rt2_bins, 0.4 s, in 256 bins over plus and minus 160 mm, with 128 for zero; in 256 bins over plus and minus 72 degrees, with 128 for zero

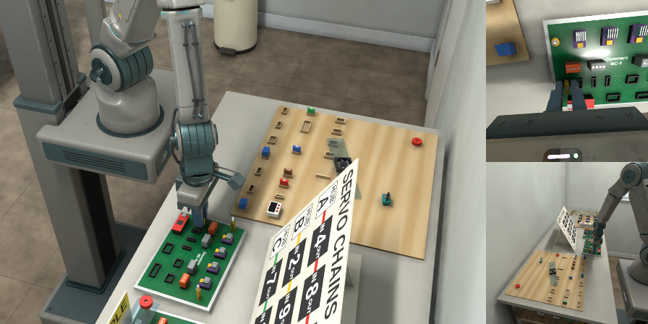R 323 -236 886, 0 0 -100, -6 -100 0, 13. Base. Camera 653 -1046 1835, -21 71 -67, 96 28 0

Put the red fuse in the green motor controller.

0 129 129 140 128 128 128 226 128 128 128
